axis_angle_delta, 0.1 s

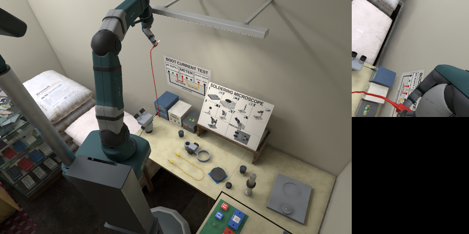R 606 10 1566, -12 -42 -90, 72 58 -37, 1, tips 16 35 124, 16 57 126, 7 45 62. Base. Camera -416 -466 2156, 64 26 -72, 28 -96 -9

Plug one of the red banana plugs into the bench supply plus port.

position: 0.5 0.3 0.1; rotation: -0.33 -0.16 0.93 8.6; gripper: 0.0; thumb: 0.1 1.0 -0.3; index: 0.1 -1.0 -0.4; middle: 0.0 0.0 0.0
base: 0.0 0.0 0.0
